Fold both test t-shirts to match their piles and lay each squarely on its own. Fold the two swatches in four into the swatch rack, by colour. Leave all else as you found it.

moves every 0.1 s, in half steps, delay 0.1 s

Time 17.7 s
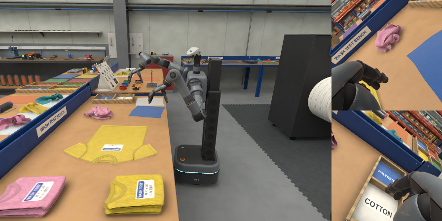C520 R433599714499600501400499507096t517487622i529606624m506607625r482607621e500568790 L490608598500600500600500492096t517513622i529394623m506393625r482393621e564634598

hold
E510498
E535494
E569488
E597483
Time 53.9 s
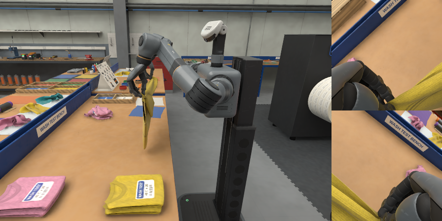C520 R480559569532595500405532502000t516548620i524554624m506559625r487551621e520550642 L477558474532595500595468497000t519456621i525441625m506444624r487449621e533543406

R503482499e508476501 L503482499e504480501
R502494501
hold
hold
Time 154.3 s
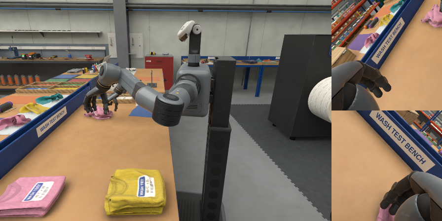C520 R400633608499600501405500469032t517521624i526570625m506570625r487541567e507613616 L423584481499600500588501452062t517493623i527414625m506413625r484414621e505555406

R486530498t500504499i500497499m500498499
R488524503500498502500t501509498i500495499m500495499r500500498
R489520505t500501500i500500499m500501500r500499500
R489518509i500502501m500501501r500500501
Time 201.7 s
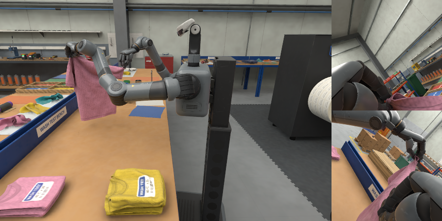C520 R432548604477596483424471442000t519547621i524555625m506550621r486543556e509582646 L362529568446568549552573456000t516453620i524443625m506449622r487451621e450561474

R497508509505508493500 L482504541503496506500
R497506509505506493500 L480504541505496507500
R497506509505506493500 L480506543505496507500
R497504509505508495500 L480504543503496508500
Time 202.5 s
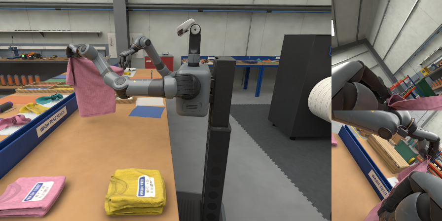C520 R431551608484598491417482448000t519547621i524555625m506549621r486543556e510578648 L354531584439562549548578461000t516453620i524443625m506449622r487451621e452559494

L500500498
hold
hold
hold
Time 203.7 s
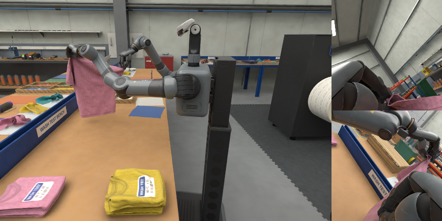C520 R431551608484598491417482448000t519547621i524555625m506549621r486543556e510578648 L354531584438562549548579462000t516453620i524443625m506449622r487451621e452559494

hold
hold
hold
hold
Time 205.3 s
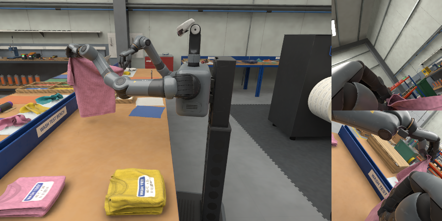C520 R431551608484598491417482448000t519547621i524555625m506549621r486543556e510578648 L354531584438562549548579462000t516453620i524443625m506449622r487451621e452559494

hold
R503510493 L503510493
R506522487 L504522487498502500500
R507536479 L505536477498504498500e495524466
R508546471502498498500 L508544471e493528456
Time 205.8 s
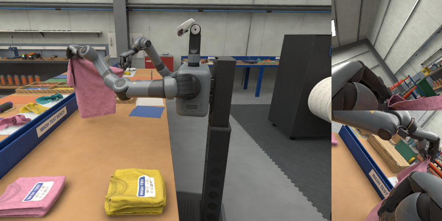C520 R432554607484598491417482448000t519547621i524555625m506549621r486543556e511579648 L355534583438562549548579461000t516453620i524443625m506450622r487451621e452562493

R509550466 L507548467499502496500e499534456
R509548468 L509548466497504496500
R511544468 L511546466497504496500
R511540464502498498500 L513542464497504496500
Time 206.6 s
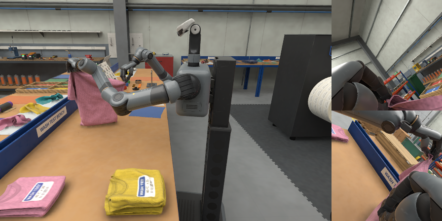C520 R436572592486599493417485446000t519547621i524555625m506549621r486543556e516590645 L359553568444567549550574455000t516453620i524443625m506450622r487451621e453574473

R514536457 L514534456495504495500
R516536455 L512534456495504495500
R514534456500500498500 L512532456495504495500
R514534456502498498500 L513534454495504495500
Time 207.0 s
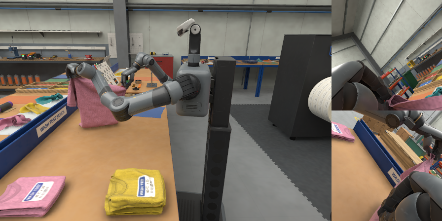C520 R439580583487599493417486445000t519547621i524555625m506549621r486543556e518593644 L362560558448571548551571451000t516453620i524443625m506449623r487451621e455576462

R512532456502498498500 L513534454495504495500
R512532458 L513532454495504495500
R514534459500500498500e497522482 L514534456495504493500
R514534459502498498500e486572435 L514536457495504493500
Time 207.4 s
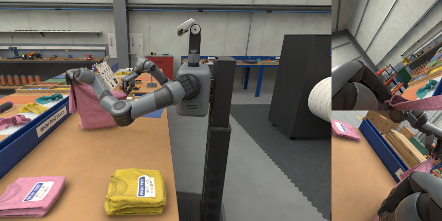C520 R442589572489599494418488445000t519547621i524555625m506549621r486543556e517597641 L366569547453575547553566447000t516453620i524443625m506449623r487451621e459577449

R512536460e485600399 L512536458495504495500
R512536458502500498500e496582404 L510538458493504495500
R514536459502500498500e505556426 L510540460493506495500
R514536461e513536452 L512536462495506495500
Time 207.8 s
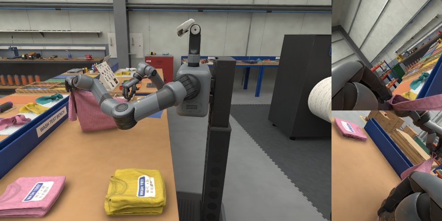C520 R444596564491599495418489444000t519547621i524555625m506549621r486543556e516612625 L368576539457578545554562443000t516453620i524443625m506449623r487451621e462576442

R515538463502498498500e514522474 L514540461495504495500
R513536466 L515538463495504495500
R511538466502500498500 L512542462495506495500
R511538464 L511540462493506495500
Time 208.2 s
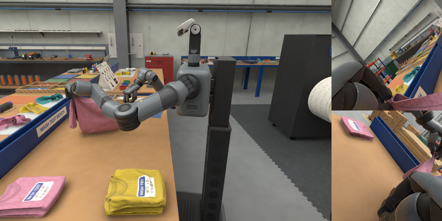C520 R447604556492600496418491443000t519547621i524555625m506549621r486543556e519617618 L371585530461581543554558439000t516453620i524443625m506449623r487451621e466574435

R511538464502498498500 L510540462493504495500
R511536464 L512542460495504495500
R511536466 L512544460495504495500
R511536464500498498500 L510542462493506495500
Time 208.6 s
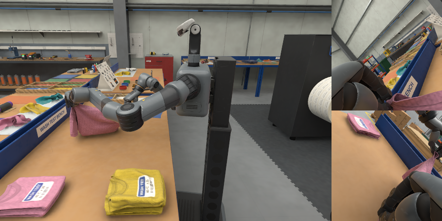C520 R449612548494600497419493442000t519548621i524555625m506549621r486543556e521619617 L373594522466584541553554435000t516453620i524443625m506449623r487451621e470572429

R509536466 L511542462493506495500
R509534468502500498500 L508542460495504495500e514490484
R509534468 L510542460495504495500
R509534468500498500500 L510540460493506495500
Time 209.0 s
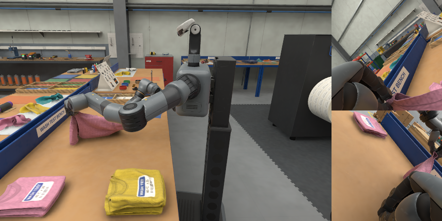C520 R452620541495600498419495442000t519548621i524555625m506549621r486543556e522620615 L376604513470587539553549431000t516453620i524443625m506449623r487451621e474570425

R512534470500498500500 L512540462493506495500
R512532472500500498500 L512542462493504495500
R510530472502500498500 L512540460493504495500
R508528473 L512538460493506495500
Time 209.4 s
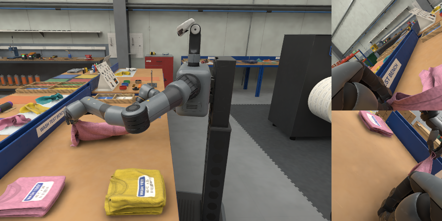C520 R454627534496600498419496441000t519548621i524555625m506549621r486543556e524622612 L378613505474590536552544427000t516453620i524443625m506449623r487451621e477571423

R506526473500498500500 L512538462493506495500
R506526473500498498500 L511540462493504495500
R508526474 L509540462493504495500
R507524477 L510542460493506495500
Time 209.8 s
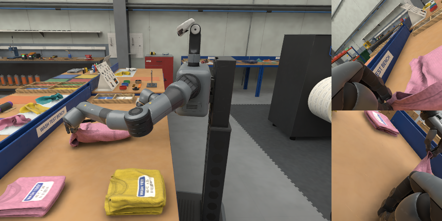C520 R455633528497600499420497440000t519548621i524555625m506549621r486543556e524623610 L381621496479592532550539423000t516453620i524443625m506449623r487451621e479573421

R507522479502500500500 L510540460493506495500
R507520479 L510538460493504497500
R507518481500498498500 L512540460493504497500
R506516485 L512542460493504495500
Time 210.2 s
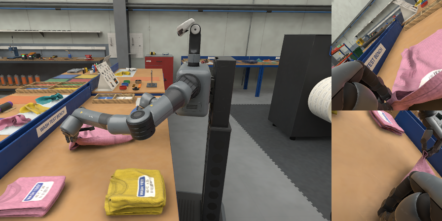C520 R457639523498600500420498440000t519548621i524555625m506549621r486543556e525624607 L384631486483594528548533419000t516453620i524443625m506449623r487451621e482577420

R504514487 L511540462493504495500e506502497
R504512487 L511538464493504497500
R502510490502500500500 L509530468493504497500
R503506491 L507522479
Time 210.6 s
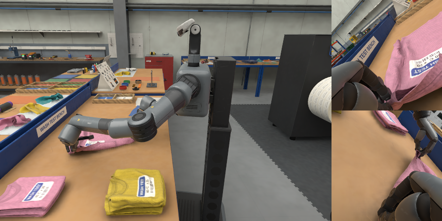C520 R458641520498600500420498440000t519548621i524555625m506549621r486543556e525625605 L386639478486596525547528416000t516453620i524443625m506449623r487451621e483578420

L502510490
hold
R500500502
hold
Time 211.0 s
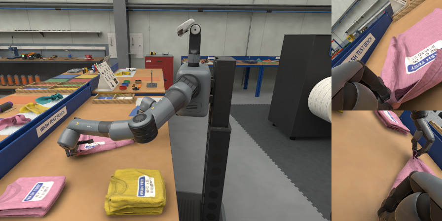C520 R458642519498600501420499440000t519548621i524555625m506549621r486543556e524625604 L387642475487596523546526415000t516453620i524443625m506449623r487451621e483578420

hold
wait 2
E501504
E503523
E507551
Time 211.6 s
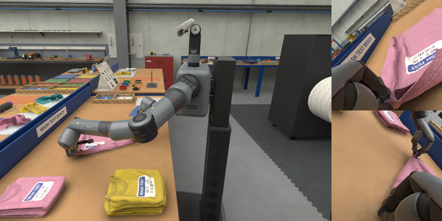C520 R458642519498600501420499440000t519548621i524555625m506549621r486543556e524625605 L387642475487596523546526415000t516453620i524443625m506449623r487451621e483578420

E510574
E511579
E508561
hold
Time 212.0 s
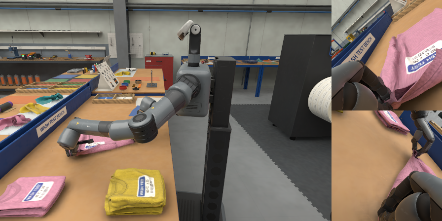C520 R458642519498600501420499440000t519548621i524555625m506549621r486543556e524625605 L387642475487596523546526415000t516453620i524443625m506449623r487451621e483578420

hold
hold
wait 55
R500502500t502521489i499483492m500492496 Lt505479489i498520491m500504498
R500504498t500510495i499490495m500498499r500499504 L502502500t503490496i499513495m500500499r500496500
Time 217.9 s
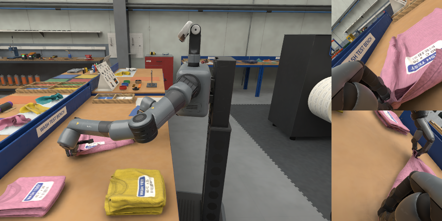C520 R458642519498600501420499440000t519547621i524555625m506549621r486543556e524625605 L387642475487596523546526415000t516453620i524443625m506449623r487451621e483578420

Rt499491502i500503499m500510503r500499505 Lt501509502i500500499m500491502r499489501
R500502500t498489503i500502500m500508503r500497507 L502502498t501511503m500494502r499492500
R500504502t497481503i501506500m500515504r500498507 Lt501518503i501494499m500489502r499492500
R500506502i500502500m500509502r500499505 L500502500t500511502i500497500m500494501r500497500
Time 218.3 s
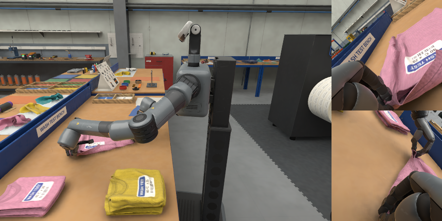C520 R458643519498600501420499440000t519543622i524558625m506554623r487541562e525625605 L387642475487596523546526415000t517459622i524442625m506444624r487443621e483579420

Rt499488501i501507500m500509501 L500504500t500509501i501492500m500492500r499493500
R500502500t500491500i501510500m500509500 Lt500509500i501491500m500491500r499491500
Lr499491500
hold
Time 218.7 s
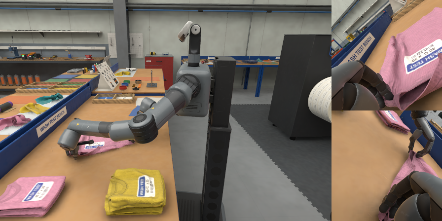C520 R458644519498600501420499440024t516526624i525565625m506567625r487540567e525625605 L387643475488596523546526415022t517473624i525434625m506434625r486435621e483579420

Rm500501500
Lr500499500
hold
hold
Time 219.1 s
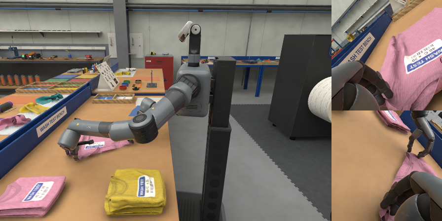C520 R458644519498600501420499440031t516523623i526571625m506571625r487540567e525625605 L387643475487596523546526415031t517477623i526429625m506430625r485430621e483579420

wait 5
R504496502 L500496496
R506490501t500499500i500501500m500501500 L501490492t500501500i500499500m500499500r500499500
R508482501 L503486486
R508476501i500501500m500502500 L504484483i500499500m500498500r500498500
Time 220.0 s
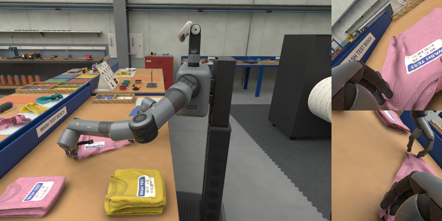C520 R459643520498600501420499440032t516523623i526571625m506571625r487540567e525625605 L387642474487596523546526415031t517477623i526429625m506429625r485429621e484578420

R506476503i500501500m500501500 L506484481t500501500i500499500r500499500
R505476506t500499500i500501500m500501500 L506482483t500502500i500499500r500499500
R503476506i500501500 L507482487i500499500
R503476506t500498500i500502500m500502500 L507484491i500499500m500499500r500499500
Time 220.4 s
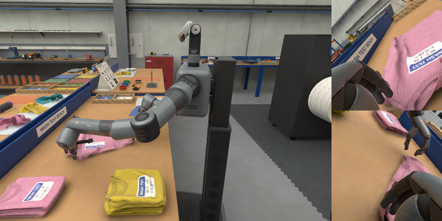C520 R460638520498600501420499440034t516522623i526572625m506572625r487540567e524625605 L388639471487596523546526415034t517479623i526428625m506428625r485428621e486576417

R501476508500502498500 L510484495500498498500
R499476510500504498500t500497500i500502500m500502500 L510482497498498498500i500499500
R497478514500508500500 L512482499496496498500
R494478521500510500500t500498500i500502500m500502500 L514482499496494498500t500501500r500499500
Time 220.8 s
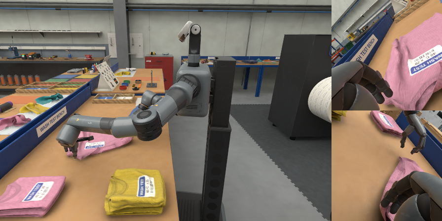C520 R460632522499600500419499441039t516519623i526574625m506575625r487540567e523625604 L390634469488597522547525415036t517480623i526427625m506427625r485427621e488572415

R489478527500510500500t501498500i500502500 L514480499496494496500
R485478532500508500500t501498500i500502500m500502500 L514482501498494496500m500499500
R482478538500508500500t500498500i500502500m500502500 L514482503498494498500
R478478544500510500500t500498500i500502500 L516482502496494496500i500499500
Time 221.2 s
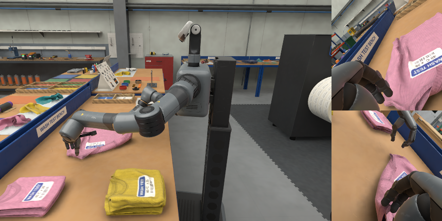C520 R458628527499600500416499447043t517517623i526576625m506577625r487540567e523624605 L393631469489598519551522417037t517480623i526426625m506426625r485426621e490568413

R477480550500510500500t500497500i500502500m500502500 L518482500496494496500
R473478553500508500500i500502500 L518482500496496498500t500501500r500499500e511466491
R467478557502508500500t500498500i500502500m500502500 L520482500496496498500
R464478562502510500500t500498500i500502500m500502500 L520482502498494496500m500499500
